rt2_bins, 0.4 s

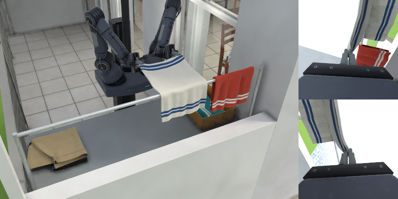R 479 -114 1289, 94 1 34, -34 0 94, 3. L 478 114 1290, 94 1 34, 34 0 -94, 3. Base. Camera 1794 -693 2143, -72 34 -60, 43 90 0

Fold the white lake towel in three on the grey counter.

0 102 128 154 128 128 128 252 101 129 154 128 128 128 254 128 128 128
